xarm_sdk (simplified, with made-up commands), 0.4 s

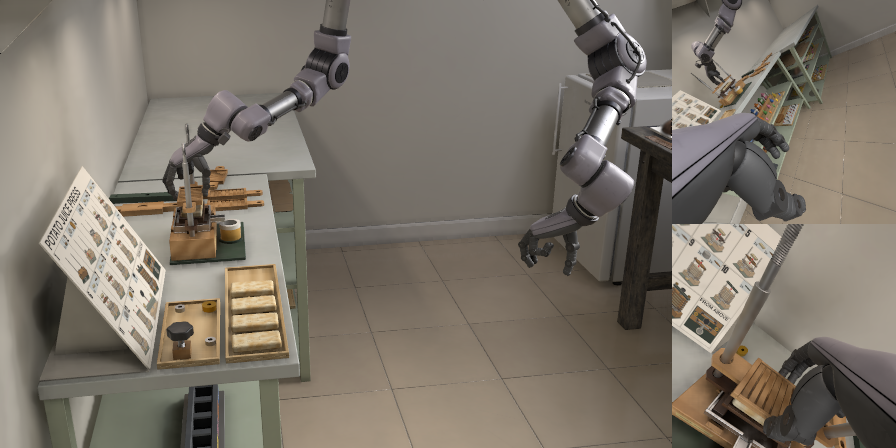R 441 -409 140, -1 0 -100, 71 -70 0, 52, tips 15 12 124, 23 79 125, 5 79 125, -12 43 56, -28 40 51. L 217 415 84, 0 0 -100, 3 100 0, 60, tips 15 -9 125, 24 -84 125, 5 -84 125, -11 -40 66, -27 -37 60. Base. Camera 1613 937 757, -74 -57 -37, -60 80 -2
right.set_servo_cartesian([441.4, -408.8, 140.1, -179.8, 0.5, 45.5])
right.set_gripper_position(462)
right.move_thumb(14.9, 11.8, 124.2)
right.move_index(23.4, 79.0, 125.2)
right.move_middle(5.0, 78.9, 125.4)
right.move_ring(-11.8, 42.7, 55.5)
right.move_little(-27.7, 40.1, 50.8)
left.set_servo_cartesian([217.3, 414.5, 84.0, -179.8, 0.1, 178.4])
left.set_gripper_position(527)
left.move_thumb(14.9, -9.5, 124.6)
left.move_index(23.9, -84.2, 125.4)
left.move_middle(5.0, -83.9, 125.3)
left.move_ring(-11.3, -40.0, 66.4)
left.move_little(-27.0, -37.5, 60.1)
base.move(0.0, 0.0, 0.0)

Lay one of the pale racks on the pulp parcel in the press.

right.set_servo_cartesian([442.2, -409.0, 121.5, -180.1, 0.4, 45.5])
right.set_gripper_position(332)
right.move_thumb(18.0, 42.8, 117.5)
right.move_index(22.4, 64.9, 123.0)
right.move_middle(5.0, 64.6, 121.2)
right.move_ring(-11.7, 42.7, 55.5)
right.move_little(-27.5, 40.2, 50.7)
left.set_servo_cartesian([217.6, 414.3, 84.0, -179.8, 0.1, 178.4])
left.set_gripper_position(523)
left.move_thumb(15.0, -9.5, 124.7)
left.move_index(23.8, -83.9, 124.7)
left.move_middle(5.0, -84.0, 124.5)
left.move_ring(-11.3, -40.0, 67.0)
left.move_little(-27.1, -37.7, 60.4)
